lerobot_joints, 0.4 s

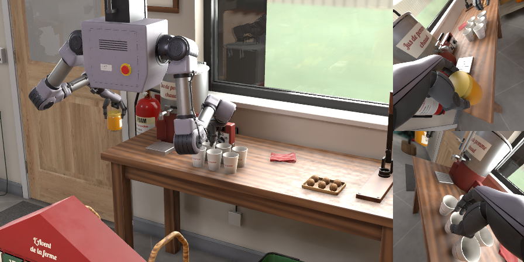R joints -18 10 128 37 -75 -31, 349 -201 952, 1 15 -99, 76 64 10, 32, tips 15 23 124, 23 70 125, 5 70 125, -13 71 121, -33 71 109. L joints -9 43 119 65 -72 -38, 397 331 992, 1 0 -100, -56 83 0, 60, tips 15 -7 124, 24 -84 125, 5 -81 125, -12 -43 56, -28 -40 51. Torso joints 597. Base. Camera -1952 -1223 1850, 86 41 -32, 43 -90 -1
{"right_j1.pos": -18.4, "right_j2.pos": 9.6, "right_j3.pos": 127.9, "right_j4.pos": 37.2, "right_j5.pos": -75.4, "right_j6.pos": -30.9, "right_grip.pos": 33, "right_thumb_x.pos": 14.9, "right_thumb_y.pos": 23.5, "right_thumb_z.pos": 124.0, "right_index_x.pos": 22.5, "right_index_y.pos": 70.0, "right_index_z.pos": 125.4, "right_middle_x.pos": 5.0, "right_middle_y.pos": 70.4, "right_middle_z.pos": 125.3, "right_ring_x.pos": -12.9, "right_ring_y.pos": 70.5, "right_ring_z.pos": 121.2, "right_little_x.pos": -33.1, "right_little_y.pos": 70.9, "right_little_z.pos": 109.5, "left_j1.pos": -8.9, "left_j2.pos": 42.7, "left_j3.pos": 118.9, "left_j4.pos": 65.2, "left_j5.pos": -72.3, "left_j6.pos": -37.7, "left_grip.pos": 63, "left_thumb_x.pos": 14.6, "left_thumb_y.pos": -7.3, "left_thumb_z.pos": 124.5, "left_index_x.pos": 23.8, "left_index_y.pos": -83.5, "left_index_z.pos": 125.5, "left_middle_x.pos": 5.0, "left_middle_y.pos": -81.2, "left_middle_z.pos": 125.4, "left_ring_x.pos": -11.7, "left_ring_y.pos": -42.6, "left_ring_z.pos": 55.8, "left_little_x.pos": -27.8, "left_little_y.pos": -40.3, "left_little_z.pos": 51.0, "t1.pos": 596.8, "forward.pos": 0.0, "left.pos": 0.0, "turn_left.pos": 0.0}

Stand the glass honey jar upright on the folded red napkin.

{"right_j1.pos": -18.4, "right_j2.pos": 10.2, "right_j3.pos": 127.9, "right_j4.pos": 37.5, "right_j5.pos": -75.2, "right_j6.pos": -30.6, "right_grip.pos": 33, "right_thumb_x.pos": 15.0, "right_thumb_y.pos": 24.1, "right_thumb_z.pos": 124.1, "right_index_x.pos": 22.1, "right_index_y.pos": 70.0, "right_index_z.pos": 125.3, "right_middle_x.pos": 5.0, "right_middle_y.pos": 69.8, "right_middle_z.pos": 125.3, "right_ring_x.pos": -12.5, "right_ring_y.pos": 70.4, "right_ring_z.pos": 121.2, "right_little_x.pos": -33.1, "right_little_y.pos": 70.8, "right_little_z.pos": 109.5, "left_j1.pos": -8.8, "left_j2.pos": 42.3, "left_j3.pos": 119.1, "left_j4.pos": 65.0, "left_j5.pos": -72.6, "left_j6.pos": -37.6, "left_grip.pos": 47, "left_thumb_x.pos": 18.6, "left_thumb_y.pos": -49.2, "left_thumb_z.pos": 115.4, "left_index_x.pos": 21.8, "left_index_y.pos": -61.9, "left_index_z.pos": 122.5, "left_middle_x.pos": 5.0, "left_middle_y.pos": -60.6, "left_middle_z.pos": 120.1, "left_ring_x.pos": -11.6, "left_ring_y.pos": -42.5, "left_ring_z.pos": 56.0, "left_little_x.pos": -27.6, "left_little_y.pos": -40.4, "left_little_z.pos": 51.0, "t1.pos": 596.9, "forward.pos": -2.7, "left.pos": -27.5, "turn_left.pos": 0.0}
